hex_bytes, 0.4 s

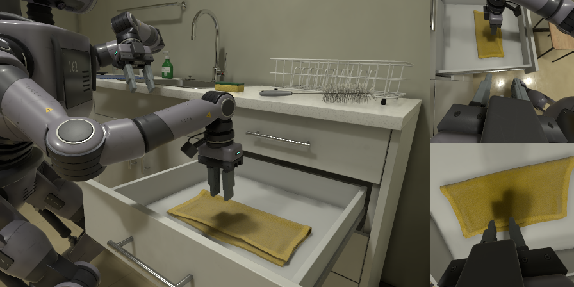R 29 290 631, 9 99 5, 80 -4 -60, 28. L -201 65 812, 35 82 -46, -79 0 -61, 43. Camera 998, 1 26 97, 100 -5 0

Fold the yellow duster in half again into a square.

7FE45389B83C712811B2E8008008008008008008B9
